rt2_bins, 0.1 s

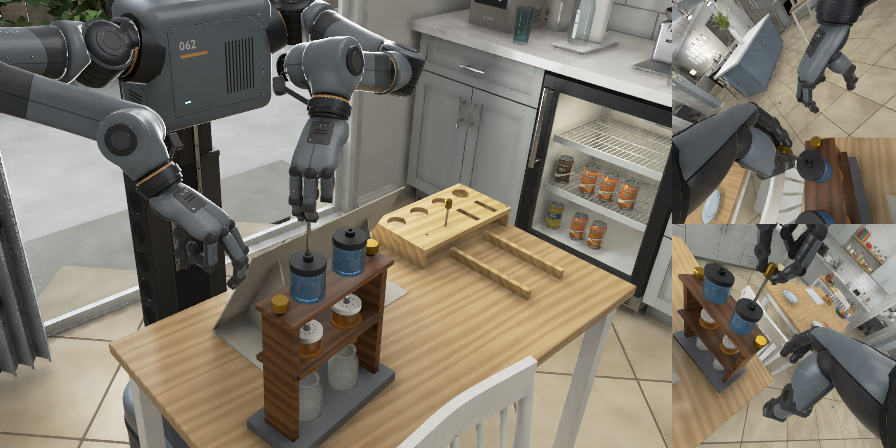R 531 -285 371, 0 0 -100, 91 42 0, 73, tips 17 2 123, 28 91 124, 6 92 124, -13 40 66. L 576 -136 440, 1 2 -100, -60 80 1, 9, tips 17 -35 123, 25 -60 124, 6 -59 124, -14 -43 56. Base. Camera 1259 -703 937, -64 58 -51, 66 75 3

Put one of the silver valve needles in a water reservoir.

0 128 128 128 128 128 128 62 128 128 128 128 128 128 128 128 128 128 128 128 128 127 126 128 128 128 255 128 128 128 128 128 128 128 128 128 128 128 128 128 128 128
